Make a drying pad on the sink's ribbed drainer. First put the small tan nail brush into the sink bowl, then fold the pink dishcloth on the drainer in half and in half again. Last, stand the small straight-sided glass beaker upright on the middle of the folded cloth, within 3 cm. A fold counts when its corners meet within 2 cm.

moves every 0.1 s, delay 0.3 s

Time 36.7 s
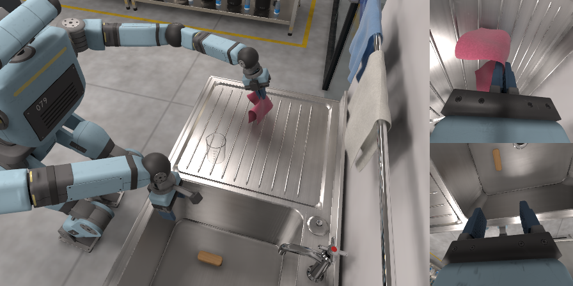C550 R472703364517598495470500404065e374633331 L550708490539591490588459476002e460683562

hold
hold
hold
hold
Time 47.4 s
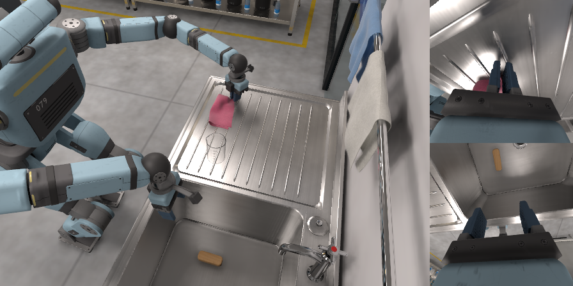C550 R472703364517598495470500404065e374634331 L525732514500600500564500423014e454686584

hold
hold
hold
hold
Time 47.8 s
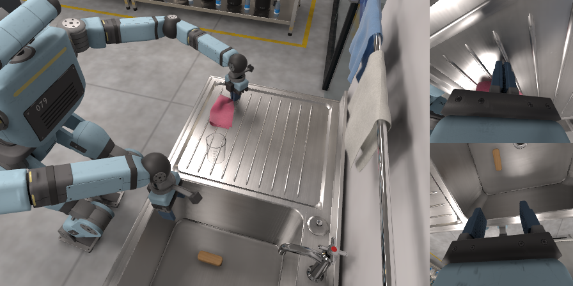C550 R472703364517598495470500404065e374634331 L525732514500600500564499423002e454686584

L500491501
L499478501
L496469502e500485504
L493467503e499485506
L493470504e498486507
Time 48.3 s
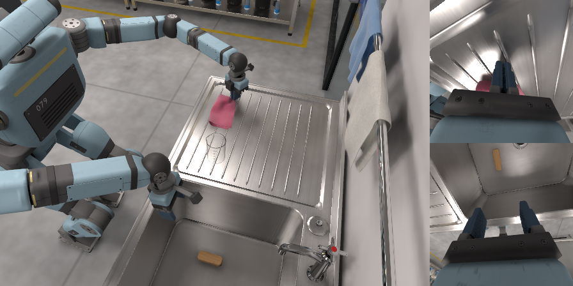C550 R473703364516598495470500404065e374634331 L525730514500600500564500423002e454686584

L494477503
L497487502
L499496501
hold
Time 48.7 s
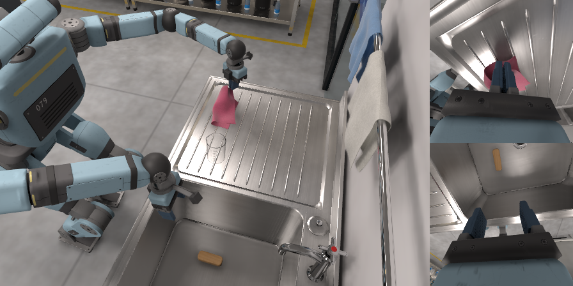C550 R472703364517598495470500404065e374634331 L522716516501600500564500423002e453679587

L500500500
hold
L499498499
L495492496
L490485492
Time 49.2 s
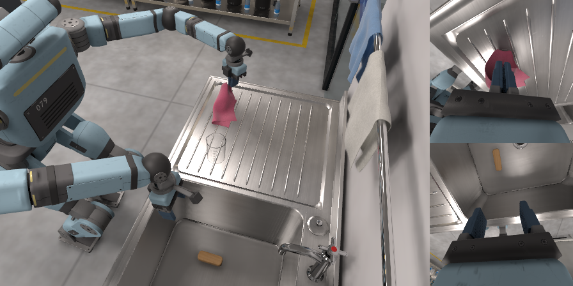C550 R472703364517598495470500404065e374634331 L522714516500600500564500423002e453678588

L488482491
L490484492
L494491496
hold
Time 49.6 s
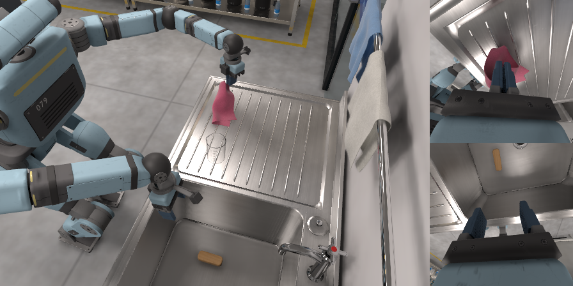C550 R472703364517598495470500404065e374634331 L519709513500600500564500423002e453677588

L500500500
hold
hold
hold
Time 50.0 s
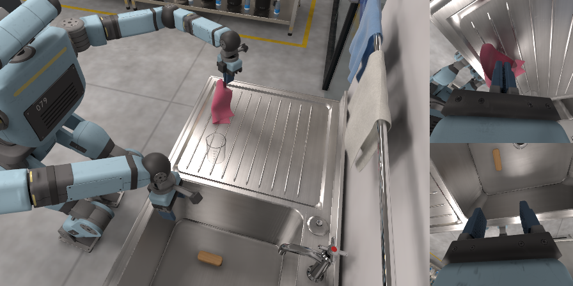C550 R472703364517598495470500404065e374634331 L517706512500600500564500423002e453675588

hold
R498498514500497497500 L500491498500491500500
R496496529500494493500 L500482496500483500500
R493494542501492491500 L499478496500481500500
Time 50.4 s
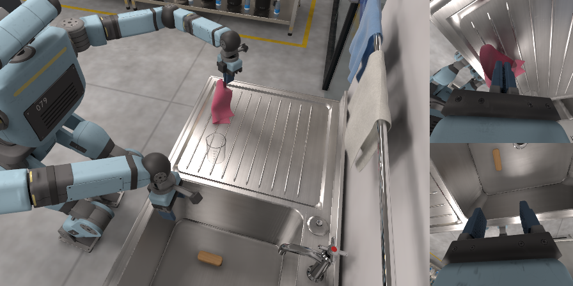C550 R472703364517598495470500404065e374634331 L517706512500600500564500423002e453675588

R492494551501491489500 L498480496500481500500
R492494557501490487500e502487509 L499481496500480500500e502489496
R492493560501488486503e504486512 L500480496500480500500
R493493562501488486500e509489514 L499479496500480500500
